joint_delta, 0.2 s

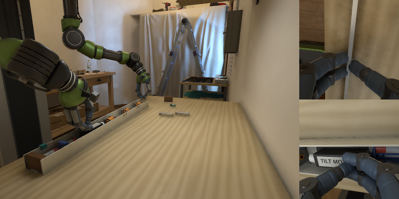R joints 4 -4 82 57 -87 77, 414 -110 49, 0 30 -96, 0 -96 -30, 0, tips 0 0 142, 12 -1 144, -12 -1 144. L joints 51 -8 87 36 -56 115, 345 467 23, 0 0 -100, 100 2 0, 0, tips 0 8 144, 12 -8 146, -12 -8 146. Torso joints 826. Base. Camera 781 -494 246, -37 90 -22, 93 38 0

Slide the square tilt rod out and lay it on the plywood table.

R497503484497510494500t500518489i500486493m500486492 L499504484505511492500t500479488i500519490m500521489 B500500500
